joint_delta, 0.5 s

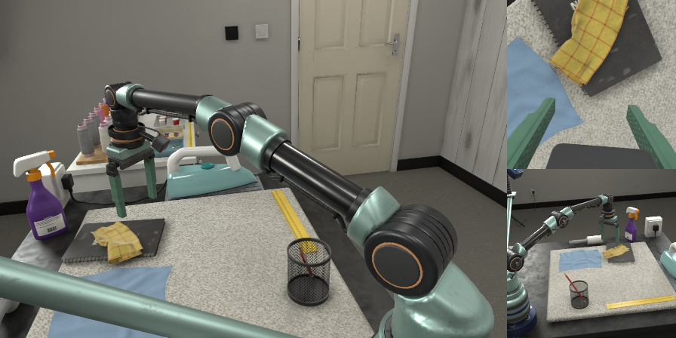R joints -39 65 27 83 -12, 472 376 920, 6 5 -100, 77 -64 2, 78. Camera -256 231 1293, 90 -14 -40, -17 -99 -4

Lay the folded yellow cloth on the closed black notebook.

done
